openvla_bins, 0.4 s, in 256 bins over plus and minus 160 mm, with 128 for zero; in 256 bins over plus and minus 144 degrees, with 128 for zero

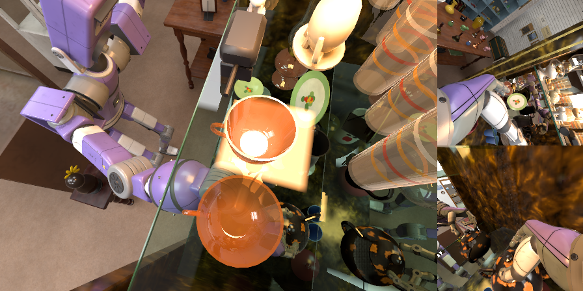R 169 197 466, 73 14 67, 11 94 -31, 34, tips 15 13 124, 15 80 125, 6 43 74, -10 40 66. L -139 -459 536, 51 80 -31, -79 29 -54, 96, tips 15 12 123, 21 -106 124, 4 -106 125, -13 -107 122. Camera 1726, -2 -36 -93

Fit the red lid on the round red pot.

95 106 125 126 128 122 89 128 128 128 128 128 128 128 128 128 128 128 128 128 128 128 128 128 128 255 128 128 128 128 128 128 128 128 128 128 128 128
